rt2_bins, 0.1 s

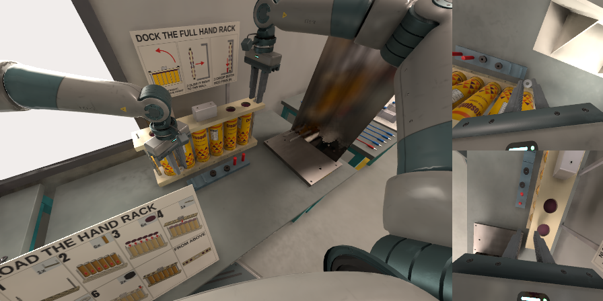R 674 -253 320, 1 0 -100, 93 38 1, 33. L 489 80 177, 0 -1 -100, -70 71 0, 23. Base. Camera 134 -17 625, 66 -14 -73, -21 -98 0

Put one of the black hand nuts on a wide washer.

0 110 138 123 128 127 148 170 128 136 146 128 128 155 231 128 128 128
